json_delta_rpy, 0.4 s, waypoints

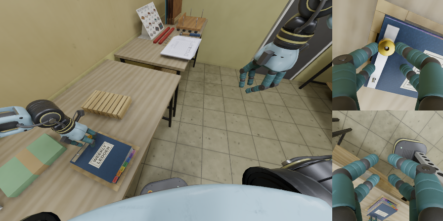R 358 -350 315, 0 0 -100, -99 -17 0, 12, tips 18 -21 131, 19 8 131, -19 8 131, -19 -21 131. L 375 306 77, 0 0 -100, -20 -98 0, 21, tips 20 17 132, 19 -20 133, -19 -28 131, -19 28 131. Base. Camera 126 -14 569, 58 -10 -80, -18 -98 0

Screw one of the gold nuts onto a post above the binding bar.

{"right": {"position": {"x": -0.3, "y": 0.8, "z": 0.3}, "index": {"index_x": 0.0, "index_y": -0.1, "index_z": 0.0}, "middle": {"middle_x": 0.0, "middle_y": -0.1, "middle_z": 0.0}, "ring": {"ring_x": 0.0, "ring_y": 0.0, "ring_z": -0.1}}, "left": {"position": {"x": 0.0, "y": 1.7, "z": 0.4}, "rotation": {"roll": 0.0, "pitch": 0.0, "yaw": -0.9}, "grip": 0.05, "thumb": {"thumb_x": -3.6, "thumb_y": -1.8, "thumb_z": -3.3}, "index": {"index_x": 0.0, "index_y": 10.7, "index_z": -2.7}, "middle": {"middle_x": 0.0, "middle_y": 0.0, "middle_z": -0.1}, "ring": {"ring_x": 0.0, "ring_y": 0.1, "ring_z": 0.3}}, "base": {"forward": -0.1, "left": 0.0, "turn_left": 0.0}}
